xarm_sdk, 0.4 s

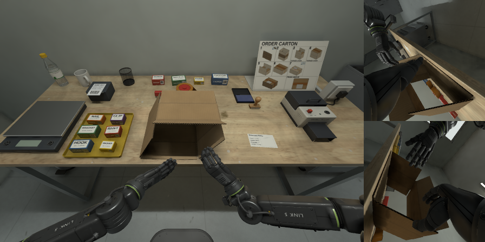R 392 -109 985, 99 9 -13, 0 83 56, 49, tips 12 9 104, 18 70 105, 4 70 105, -11 70 102, -23 72 91. L 369 115 962, 93 20 -30, -13 96 23, 25, tips 46 -87 62, 23 -121 81, 4 -129 86, -15 -122 82, -34 -104 71. Base. Head 0 49. Camera 130 0 1477, 66 0 -75, 0 -100 0
right.set_servo_cartesian([392.5, -108.8, 984.9, 103.3, 54.7, 105.9])
right.set_gripper_position(514)
right.move_thumb(12.4, 8.8, 104.2)
right.move_index(17.6, 69.9, 105.4)
right.move_middle(3.8, 70.2, 105.4)
right.move_ring(-10.6, 70.1, 102.3)
right.move_little(-23.3, 72.0, 91.3)
left.set_servo_cartesian([368.8, 115.0, 962.4, 142.2, 67.6, 152.3])
left.set_gripper_position(263)
left.move_thumb(46.3, -87.4, 62.4)
left.move_index(22.6, -120.9, 80.7)
left.move_middle(3.6, -129.0, 85.6)
left.move_ring(-15.1, -122.1, 81.9)
left.move_little(-33.9, -103.8, 71.1)
base.move(0.0, 0.0, 0.0)
head.move(0.0, 48.6)

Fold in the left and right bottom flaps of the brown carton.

right.set_servo_cartesian([389.6, -114.4, 971.4, 101.8, 62.6, 103.4])
right.set_gripper_position(511)
right.move_index(17.0, 69.7, 105.0)
right.move_ring(-10.6, 70.7, 102.3)
right.move_little(-23.4, 72.0, 91.3)
left.set_servo_cartesian([383.5, 140.9, 970.2, 106.8, 66.0, 109.5])
left.set_gripper_position(259)
left.move_thumb(46.1, -87.4, 62.5)
left.move_index(22.6, -120.8, 80.9)
left.move_middle(3.5, -129.0, 85.6)
left.move_little(-34.1, -104.7, 70.6)
head.move(-0.1, 48.6)
